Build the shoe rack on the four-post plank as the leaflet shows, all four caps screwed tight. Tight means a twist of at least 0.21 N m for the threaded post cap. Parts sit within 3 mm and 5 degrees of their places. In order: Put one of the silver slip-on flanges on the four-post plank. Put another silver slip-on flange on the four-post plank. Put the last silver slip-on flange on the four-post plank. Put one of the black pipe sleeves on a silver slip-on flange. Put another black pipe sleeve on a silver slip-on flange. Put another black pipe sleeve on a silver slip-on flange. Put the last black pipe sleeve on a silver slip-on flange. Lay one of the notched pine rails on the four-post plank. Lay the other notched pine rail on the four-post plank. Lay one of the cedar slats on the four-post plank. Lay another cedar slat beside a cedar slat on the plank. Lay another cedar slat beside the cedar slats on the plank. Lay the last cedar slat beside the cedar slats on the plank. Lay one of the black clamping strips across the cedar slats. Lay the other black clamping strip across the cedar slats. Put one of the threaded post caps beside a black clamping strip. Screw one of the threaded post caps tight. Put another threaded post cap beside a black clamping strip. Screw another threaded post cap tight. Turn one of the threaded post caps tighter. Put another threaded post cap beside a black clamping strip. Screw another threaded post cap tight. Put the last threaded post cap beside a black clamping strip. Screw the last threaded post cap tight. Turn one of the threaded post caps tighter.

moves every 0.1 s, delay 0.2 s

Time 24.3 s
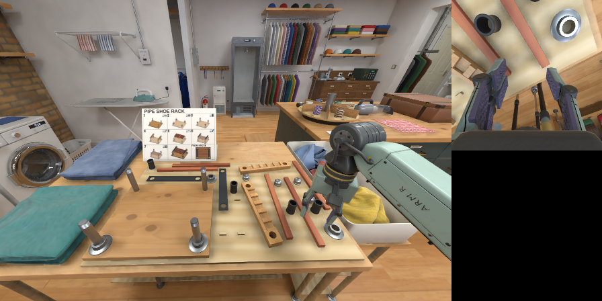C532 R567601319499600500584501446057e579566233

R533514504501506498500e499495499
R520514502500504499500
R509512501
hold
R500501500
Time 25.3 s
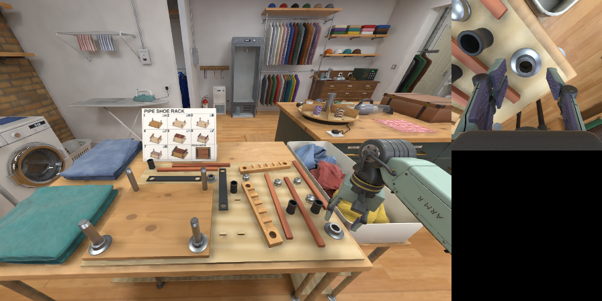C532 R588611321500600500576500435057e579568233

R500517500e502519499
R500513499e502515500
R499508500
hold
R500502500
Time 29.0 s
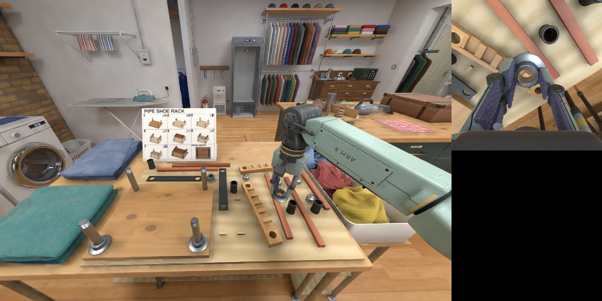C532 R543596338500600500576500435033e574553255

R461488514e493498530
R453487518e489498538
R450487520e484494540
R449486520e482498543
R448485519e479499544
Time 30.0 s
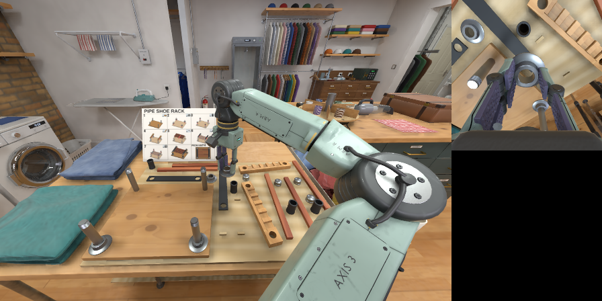C532 R495583355500600499576499435033e557547290

R461499515
R473506511
R487511506
R496510502
R500505500
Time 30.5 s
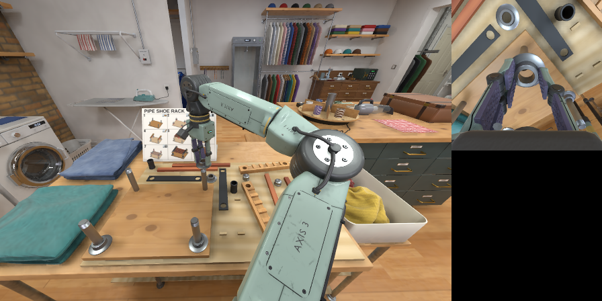C532 R475583363500600499576499435033e541544305

hold
hold
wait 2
R499502500
R499503500
R499504500
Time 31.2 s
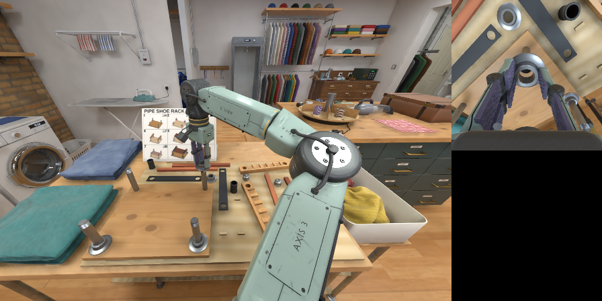C532 R475585363500600500576500435033e541545305

R500504500
R500504500
R501505501
R500509501
R499517500
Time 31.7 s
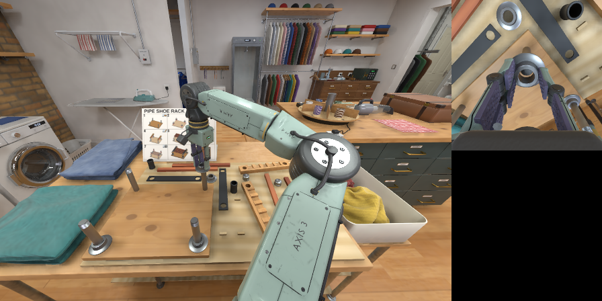C532 R475587364500600500576500435033e541546306

R499528500
R500538501
R499543501
R499542500e506515503
R499531500
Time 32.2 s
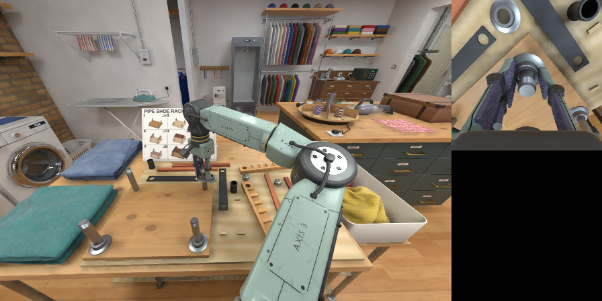C532 R475602364500600500576500435033e544551307

R499520500
R500511500
R500505500
hold
hold
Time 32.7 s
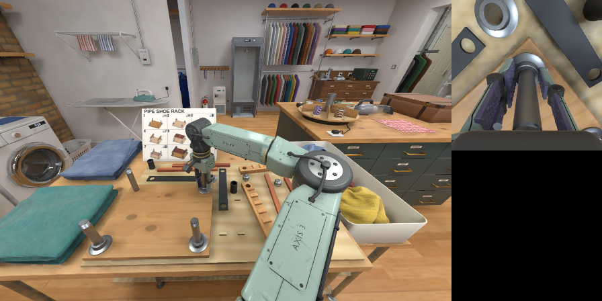C532 R475615364500600500576500435033e546557308

R500501500501500500523
hold
R500501500
hold
hold
hold
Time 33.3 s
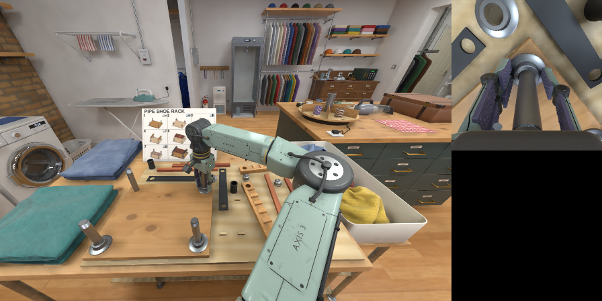C532 R475615364500600501576500435047e546557308

R500495500
R500486500
R501474501
R501461502500501500500
R503460510499505500500
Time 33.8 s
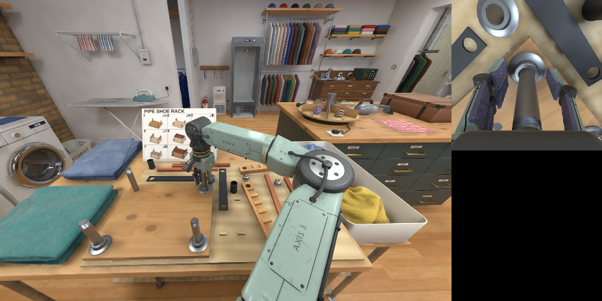C532 R475612364500600501576500435056e546556308

R506468524499513500500
R508489535500518500500
R507512539500519500500
R506526533500516500500
R504531523501511499500
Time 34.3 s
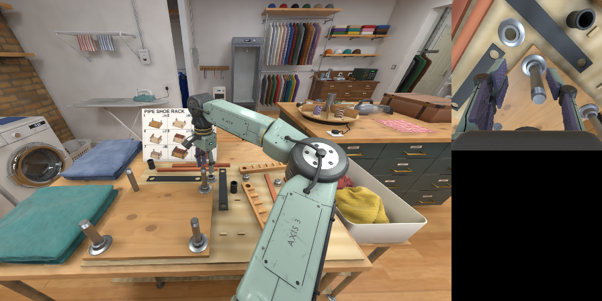C532 R477596373500600500564500424056e540550309

R502527512501506499500
R502521505
R501513502
hold
R500501500
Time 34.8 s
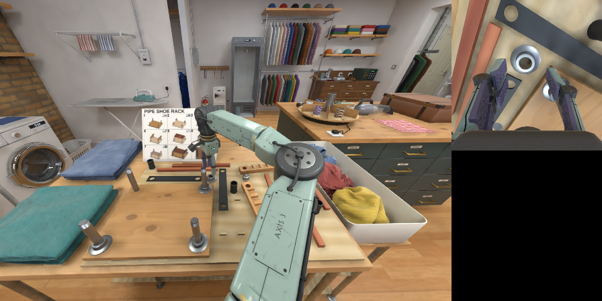C532 R479610384500600499550499413056e536556315

hold
hold
R499507501
R499514502
R499517501
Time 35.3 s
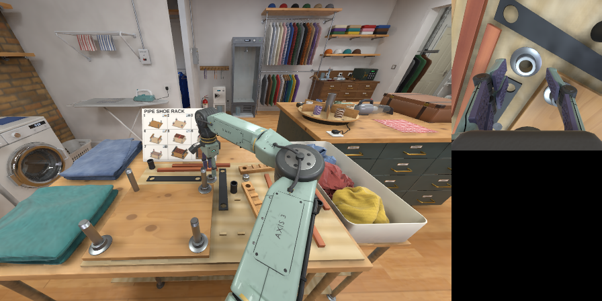C532 R479611384500600500550500413056e537557315

R499516500
R500512500
R500508500
R500504500
hold
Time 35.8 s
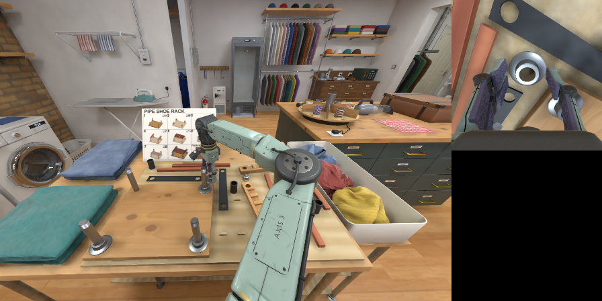C532 R479619384500600500550500413056e537560316

hold
R500500500500500501460
R500500500500500501460
R500500500500500500460
R500500500500500500460
R500500500500500500460
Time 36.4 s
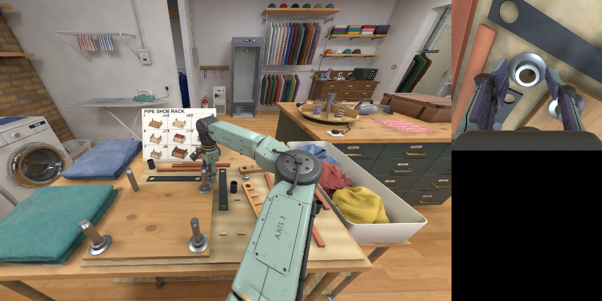C532 R479620384500600500550500413051e538561316

R500500500500500500465
hold
hold
R500498500
R499491499
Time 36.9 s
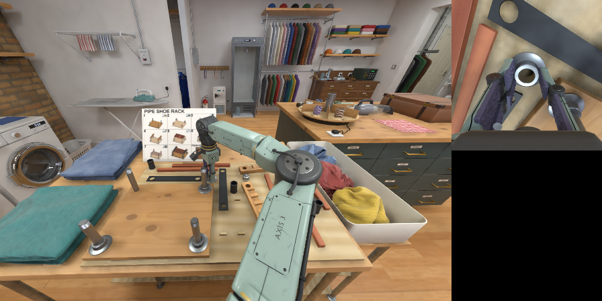C532 R479620384500600500550500413032e538561316

R494481498
R480472494
R466466490
R456469487
R451474486
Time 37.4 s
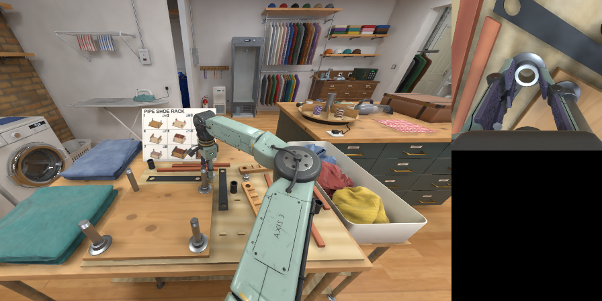C532 R475612383499600500550500413032e535558316

R450478485
R454480486
R463484489500500500500
R475490493
R487495497
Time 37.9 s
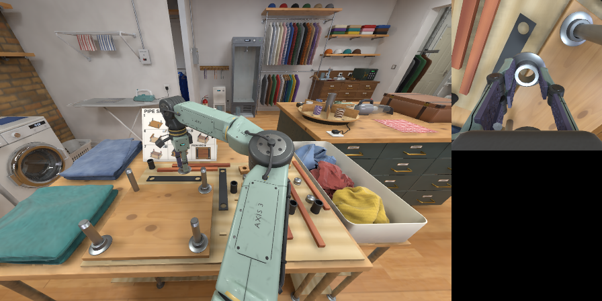C532 R450598376500600500550500413032e520550320

hold
hold
hold
R496494499
R488486497
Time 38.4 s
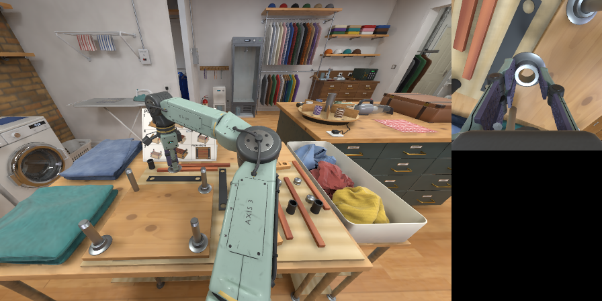C532 R443596374500600500550500413032e515549321

R474481492
R460480488
R452481486e461488500
R451481486
R452481486
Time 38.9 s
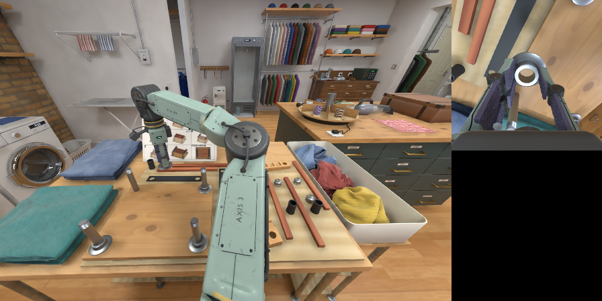C532 R432589371500600500550500413032e506546322

R453484487
R458492488
R468501490
R482508494
R494511498
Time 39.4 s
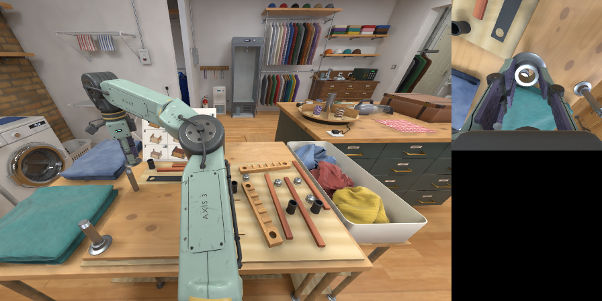C532 R407580364501600500550499413032e483542321

R499508500
hold
hold
hold
R501501500
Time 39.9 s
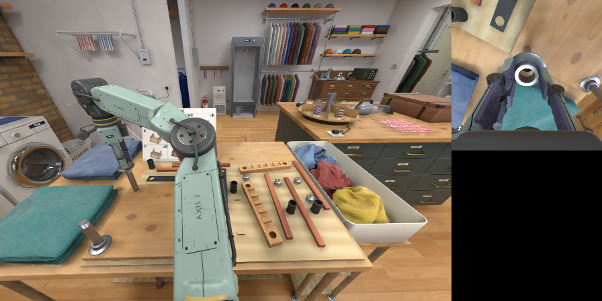C532 R402584362500600500550500413032e480544322

R501504500
R501505500
R500504500
R500504500
R500505500
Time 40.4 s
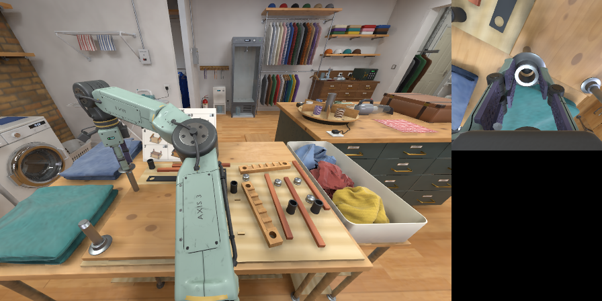C532 R402586362500600500550500413032e480545322

R501510500
R501517500
R501528500
R500538499
R500543500
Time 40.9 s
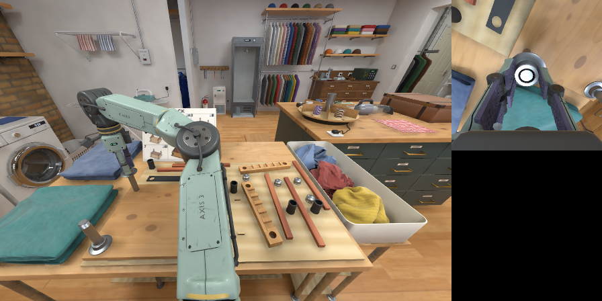C532 R402592362500600500550500413032e482547323

R500539501
R500530501
R500520500
R501511499
R500505499
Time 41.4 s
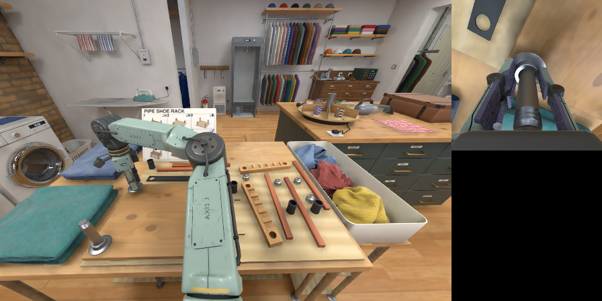C532 R402612362500600500550500413032e485555327

hold
hold
R500500500500500500522
hold
hold
hold
